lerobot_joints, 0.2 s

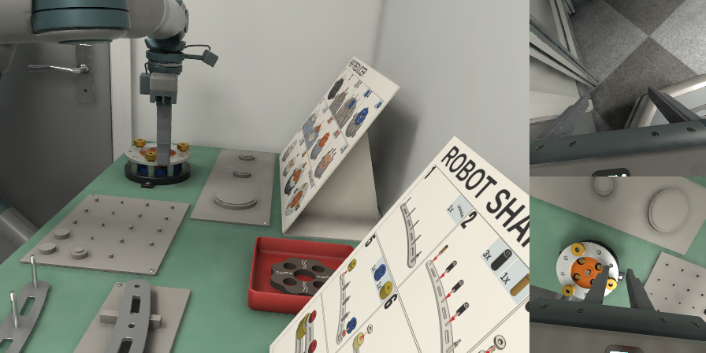R joints 100 12 -96 106 -82 83 -99, 507 40 914, 0 0 -100, 20 -98 0, 36. L joints -25 5 -11 82 0 -29 1, 287 191 298, 44 -10 -89, -20 -98 1, 128. Torso joints 627. Camera 728 -851 1218, -2 94 -35, 100 5 8
{"right_j1.pos": 99.5, "right_j2.pos": 11.8, "right_j3.pos": -96.3, "right_j4.pos": 105.8, "right_j5.pos": -82.0, "right_j6.pos": 83.3, "right_j7.pos": -98.6, "right_grip.pos": 28, "left_j1.pos": -25.5, "left_j2.pos": 5.3, "left_j3.pos": -11.1, "left_j4.pos": 82.5, "left_j5.pos": 0.2, "left_j6.pos": -29.4, "left_j7.pos": 0.7, "left_grip.pos": 100, "t1.pos": 626.5}

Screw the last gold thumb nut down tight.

{"right_j1.pos": 99.8, "right_j2.pos": 11.2, "right_j3.pos": -96.1, "right_j4.pos": 109.8, "right_j5.pos": -82.4, "right_j6.pos": 83.0, "right_j7.pos": -94.1, "right_grip.pos": 28, "left_j1.pos": -25.5, "left_j2.pos": 5.3, "left_j3.pos": -11.0, "left_j4.pos": 82.5, "left_j5.pos": 0.2, "left_j6.pos": -29.4, "left_j7.pos": 0.7, "left_grip.pos": 100, "t1.pos": 626.5}
